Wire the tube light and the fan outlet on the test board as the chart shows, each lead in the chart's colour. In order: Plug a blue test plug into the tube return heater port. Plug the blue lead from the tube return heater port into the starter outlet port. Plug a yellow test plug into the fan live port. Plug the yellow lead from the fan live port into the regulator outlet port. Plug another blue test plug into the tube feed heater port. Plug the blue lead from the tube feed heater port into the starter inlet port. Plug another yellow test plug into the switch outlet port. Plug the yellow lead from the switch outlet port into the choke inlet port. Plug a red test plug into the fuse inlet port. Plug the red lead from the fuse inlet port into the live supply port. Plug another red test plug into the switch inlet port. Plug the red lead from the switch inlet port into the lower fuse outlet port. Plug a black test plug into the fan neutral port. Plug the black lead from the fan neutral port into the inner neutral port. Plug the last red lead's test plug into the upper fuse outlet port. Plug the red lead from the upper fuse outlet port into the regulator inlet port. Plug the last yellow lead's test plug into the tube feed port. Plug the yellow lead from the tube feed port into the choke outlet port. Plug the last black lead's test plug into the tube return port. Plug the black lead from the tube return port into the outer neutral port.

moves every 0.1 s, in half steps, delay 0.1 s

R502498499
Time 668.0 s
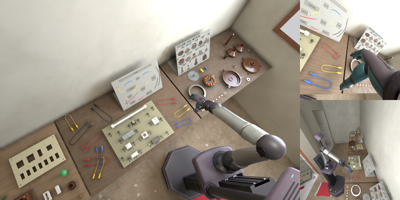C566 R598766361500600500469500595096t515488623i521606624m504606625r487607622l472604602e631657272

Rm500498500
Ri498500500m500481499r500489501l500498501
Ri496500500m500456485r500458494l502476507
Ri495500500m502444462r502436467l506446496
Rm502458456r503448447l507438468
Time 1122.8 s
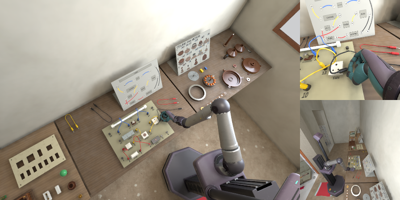C566 R546823351432572484477501597000t517542605i519551607m507545563r490543556l478542551e613704333

hold
hold
hold
hold
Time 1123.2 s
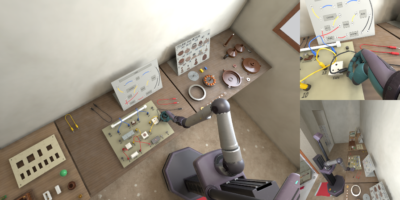C566 R546823351432572484477501597000t517542605i519551607m507545563r490543556l478542551e613704333

hold
hold
hold
hold
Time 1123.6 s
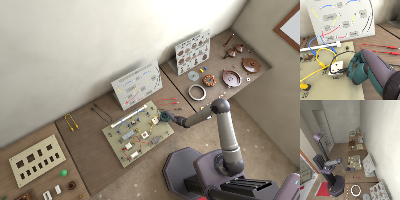C566 R546823351432572484477501597000t517542605i519551607m507545563r490543556l478542551e613704333

hold
hold
hold
hold
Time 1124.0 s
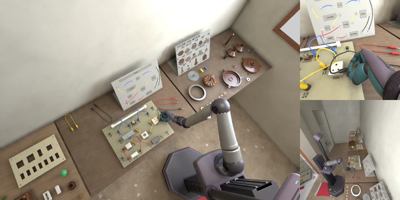C566 R546823351432572484477501597000t517542605i519551607m507545563r490543556l478542551e613704333

R502498499t503516490i504485489r500500499
R502494499t502512493i503488492
R502486499t502509495i502490494
R502480499t501507497i501493496l500500499
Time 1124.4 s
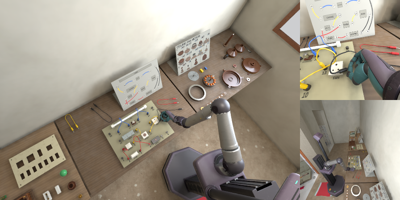C566 R546823351432572484477501597000t517541605i519551608m507545563r490543556l478542551e613703333

R509470501t501506497
R518464501i501494496
R535454507t501505497
R552446510t501504498i498495497e557452486
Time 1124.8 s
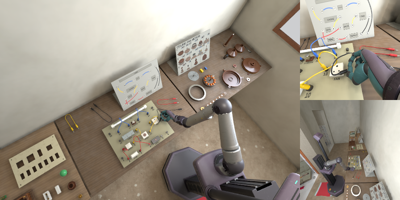C566 R547818351432572484477501597000t517541606i522551608m507545563r490543555l478542550e616698331

R566442511i498496497l500500501
R567444510
R559454510t501504498
R545466509
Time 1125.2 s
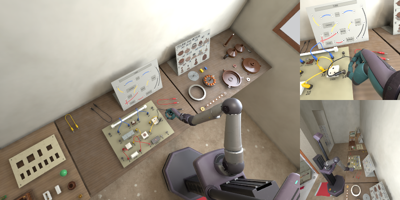C566 R556810353432572484478501597000t517541606i519551608m507545563r490543556l478542551e624691329

R528480505r500500501
Rm500499501
Rt501503499l501499501
hold
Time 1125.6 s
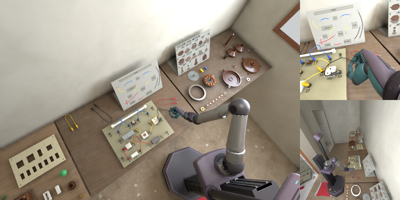C566 R561806354432572484477501597000t517541606i519551608m507545563r490543556l478542551e630687327

hold
hold
hold
hold
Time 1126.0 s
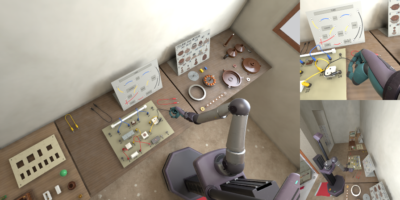C566 R561806354432572484477501597000t517541606i519551608m507544564r490543557l478541552e630687327

hold
hold
hold
hold
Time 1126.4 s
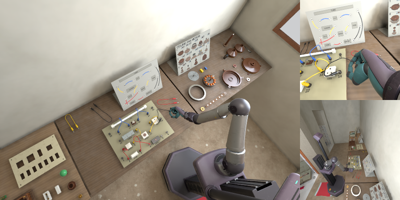C566 R561806354432572484477501597000t517541606i519551608m507544564r490543557l478541552e630687327

Rm500500501
hold
hold
hold
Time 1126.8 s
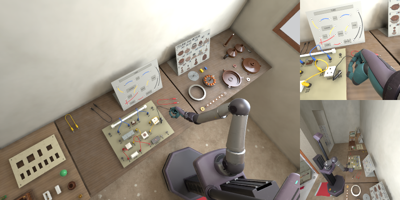C566 R561806354432572484477501597000t517541606i519551608m507544564r490543557l478541552e630687327

hold
hold
hold
hold
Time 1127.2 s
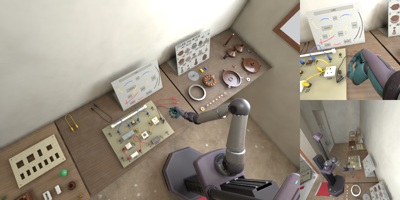C566 R561806354432572484477501597000t517541606i519551608m507544564r490543557l478541552e630687327

hold
hold
hold
hold
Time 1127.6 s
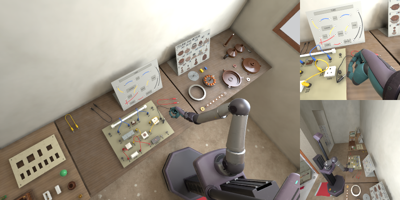C566 R561806354432572484477501597000t517541606i519551608m507544564r490543557l478541552e630687327

hold
hold
hold
hold
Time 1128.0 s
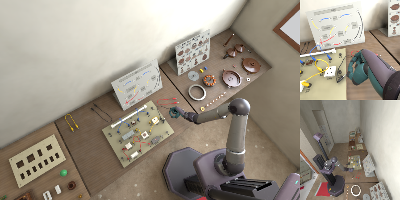C566 R561806354432572484477501597000t517541606i519551608m507544564r490543557l478541552e630687327

hold
hold
hold
hold
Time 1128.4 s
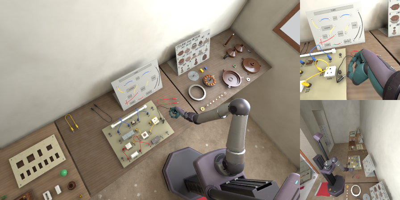C566 R561806354432572484477501597000t517541606i519551608m507544564r490543557l478541552e630687327

hold
hold
hold
hold
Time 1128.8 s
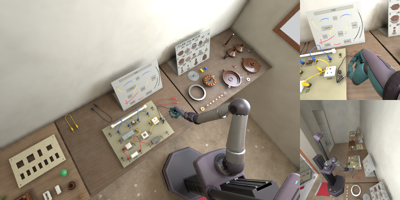C566 R561806354432572484477501597000t517541606i519551608m507544564r490543557l478541552e630687327

hold
hold
B505495500
B515485500
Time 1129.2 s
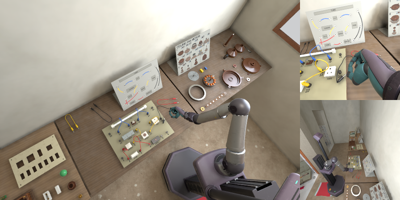C566 R561806354432572484477501597000t517541606i519551608m507544564r490543557l478541552e630687327

B527473501
B535464501
B539460500
B538460500
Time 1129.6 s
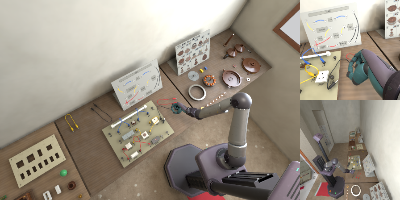C566 R569806369432572484477501597000t517541606i519551608m507544564r490543557l478541552e639688344

B534465500
B526474501
B515485500
hold
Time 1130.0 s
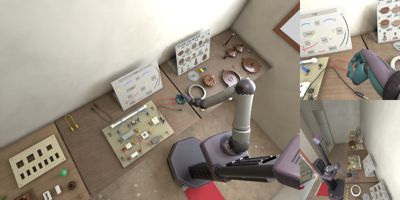C566 R578806386432571483477501597000t517541606i519551608m507544564r490543557l478541552e646687359

hold
hold
hold
hold
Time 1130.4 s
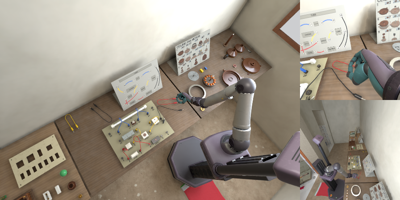C566 R577806386432572484477501597000t517541606i519551608m507544564r490543557l478541552e646687359

hold
R502498499
hold
hold
R502496499501492497500t501502499i501497498r500499501
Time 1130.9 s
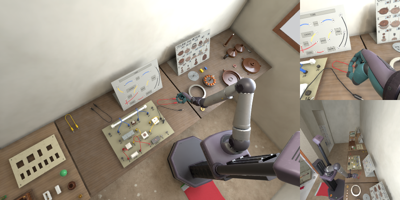C566 R578806386432572484477501597000t517541606i519551608m507544564r490543557l478541552e646687359

R504492498502484495500t501497500i500503499m500499503r500499502l500500502
R504488498503472492500t501491501i499511500m500499507r500498506l501498505
R506486498504464489500t500489501i498513500m499501507r500499504l500499504
R506486498506458489500t500490501m499500506
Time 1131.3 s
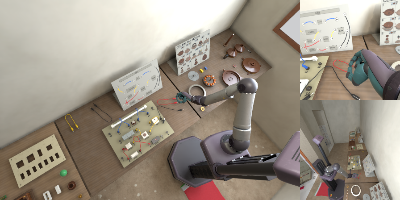C566 R578805386438574476465501594003t518534606i518560608m507544570r490541562l479540556e650686358

R507486497506454489500m500500502r500500502l500500502
R507486497508454488500t500498500m500500502e558508508
R510488498508454488500m500500502r500500502
R508490499511454489500r500500502l500500502
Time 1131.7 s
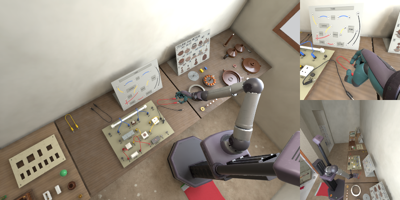C566 R579803385451579464442500581011t518529606i517565608m506544574r490541563l478540558e659687359

R507492497509454492500m500500501r500500502
R508494494509454492500
R507494491509452492500r500499501l501499501
R507494491508452492500
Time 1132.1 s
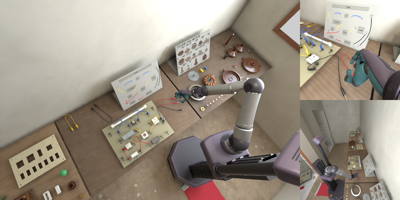C566 R581802385465584458423500564010t518529606i517565608m506544574r490541565l478539559e656686358

R507496491508452494500
R508496492507452495500
R508498492507452497500
R507498491507452497500
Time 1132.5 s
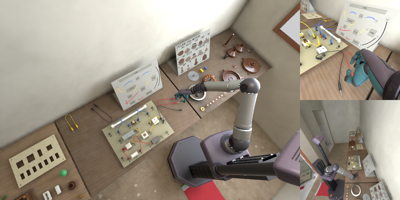C566 R582801383480586454408500540010t518529606i517565608m506544574r490540566l479539560e650686359

R507498491506452498500
R507498491506452498500
R507498491504452498500
R509500490504452500500
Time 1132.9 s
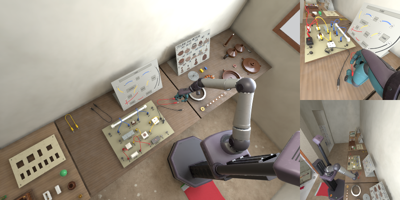C566 R583801382494588453401500514010t518529606i517565608m506544574r490540566l479539560e646689360

R508500488503452501500
R507502486503452501500
R509506485502452499500e468524512
R508508483502452499500
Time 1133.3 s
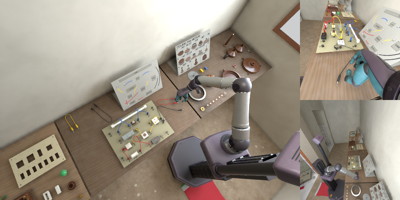C566 R585802380506589455401500486010t518529606i517565608m506544574r490540566l479539560e642692362

R508510483500452500500
R508512483500452500500
R511512485501452502500
R510514483503452501500
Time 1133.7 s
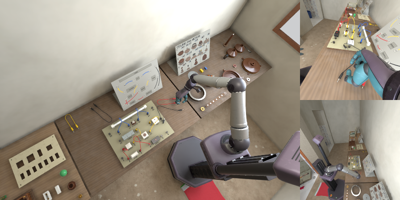C566 R587804378518589459409500459010t518529606i517565608m506544574r490540566l479539560e637696364

R509514481503452501500
R507516482502452499500
R508516483500452500500
R509518485500452500500
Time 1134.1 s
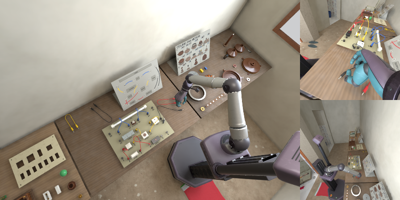C566 R588807375528590466423500436010t518529606i517565608m506544574r490540566l479539560e633700365

R509518485500452500500
R507520486500452500500
R505520487500454500500
R506520489500454500500e458524494
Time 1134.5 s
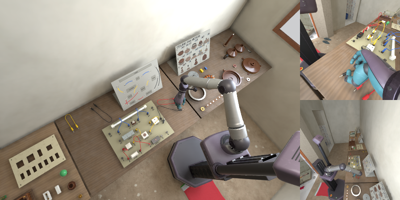C566 R590810373536590475443500418010t518529606i517565608m506544574r490540566l479539560e627704365

R505520491500452500500
R504520494500452500500
R502518495500452500500
R503520497500452500500
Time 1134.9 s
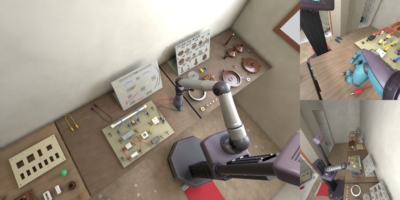C566 R590814373542590486468500405010t518529606i517565608m506544574r490540566l479539560e620708364

R503524497500452500500
R503526497500452500500
R503528497501452497500
R503524497501456497500
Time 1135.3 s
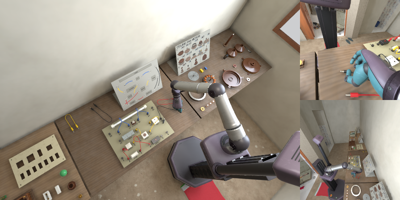C566 R590818373544590498495500400010t518529606i517565608m506544574r490540566l479539560e614712362

R503522497501462497500
R503518497500472500500
R502514499500480500500
R502508499500488500500
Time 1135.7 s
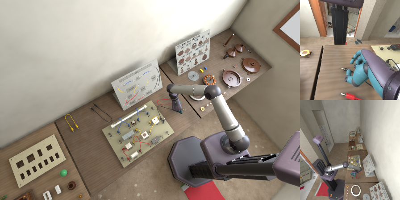C566 R591822373545589506513500401010t518529606i517565608m506544574r490540566l479539560e610715361

hold
hold
hold
R504504498
R504508498
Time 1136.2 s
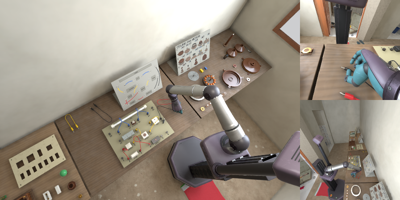C566 R590822373545589507516500401010t518529606i517565608m506544574r490540566l479539560e609715360

R504516498
R504522498502500499500
R504526498
R504526498
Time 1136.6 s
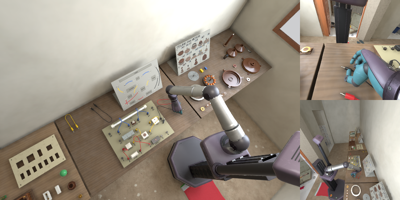C566 R591825373545589507516500401010t518529606i517565608m506544574r490540566l479539560e609718361

R502524499
R502520499
R502514499
R504510498
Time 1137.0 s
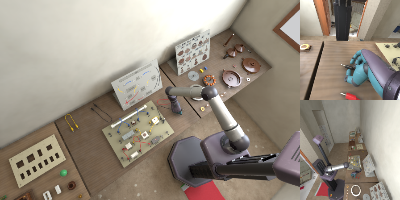C566 R591829373545589508516500401010t518529606i517565608m506544574r490540566l479539560e608720361

hold
hold
hold
hold
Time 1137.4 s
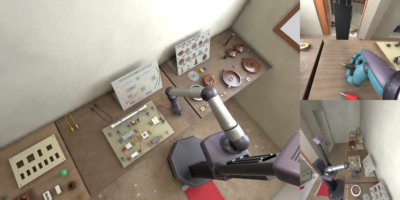C566 R591830373545589508516500401010t518529606i517565608m506544574r490540566l479539560e608721361

R502500499
hold
R502502499
hold
R502502499
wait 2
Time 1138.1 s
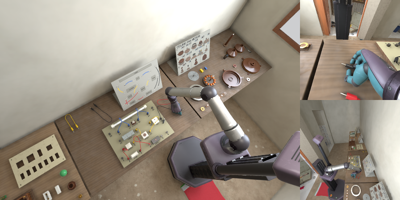C566 R591831373545589508516500401010t518529606i518565608m506544574r490540566l479539560e608721362

Rt500505500i501495500
hold
hold
Ri500495500
Ri500495500
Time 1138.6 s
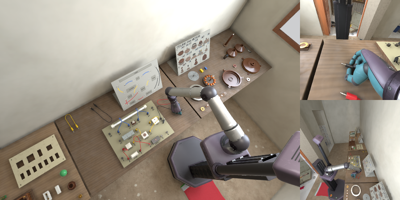C566 R591831373545589508516500401004t518533606i519560608m506544574r490540566l479539560e608722362

Rt499502500i500495500
R504500498t500499500i500500499
Rt500502498i500498498m500500498r500501498l500501498
Rm500500497r500500497l501500497
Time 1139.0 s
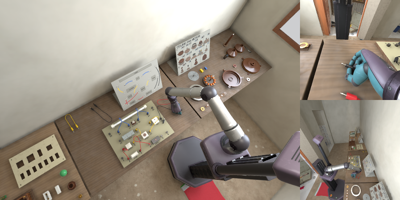C566 R591831373545589508516500401002t518534607i518557608m506544574r490540566l479539560e608721362

Rm500500497
Rt500501500i500498500m500500497r500500497l500500497
Rm500500497
Rm500500497r500501498
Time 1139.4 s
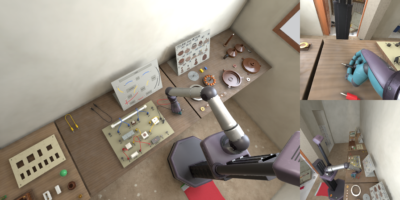C566 R591831373545589508516500401001t518534606i519557607m506544571r490540562l479539556e608721362

Rl500501499
hold
hold
R504494498
R503490497
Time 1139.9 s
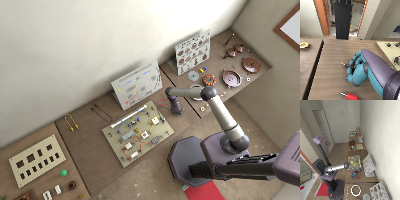C566 R591831373545589508516500401001t518534606i518557608m506544568r490541561l479540555e608721362

R501486497
R501482497
R502478499
R502476499
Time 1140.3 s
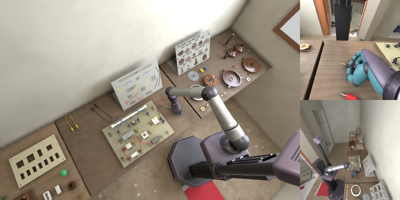C566 R591828373545589508516500401001t518534606i518557608m506544568r490541561l479540555e608719361

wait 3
R502498499
hold
hold
R502492499t500503498i501496498r500501499
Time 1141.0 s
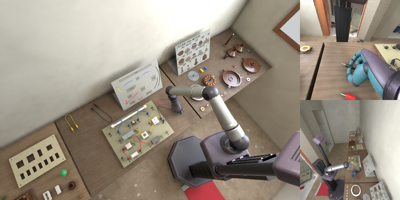C566 R591826373545589508516500401001t518534606i518557608m506544568r490541561l479540555e609718361

R502486499t500505497i501494497m500500497r500501498l500501498
R502482499r500501497
R502480499t501506498i501494498m500500497l500501498
R502482499m500501498r500501497l500501498
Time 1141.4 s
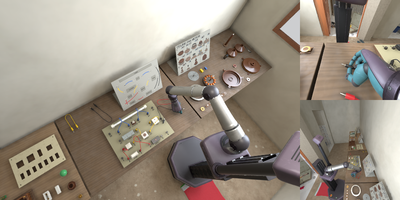C566 R591825373545589508516500401000t518535605i519556607m506544566r490542559l478541553e609717361

R504484498m500501498
Ri501494497m500501498
hold
hold
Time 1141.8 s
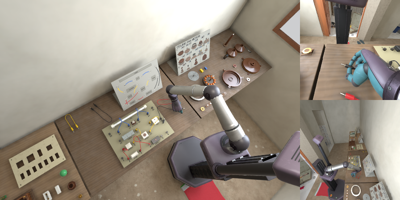C566 R591822373545589508516501401001t518535606i519556608m506545563r490543556l478542551e610715360

hold
R510482502499500503500
R521462508499504503500
R539436516498506505500
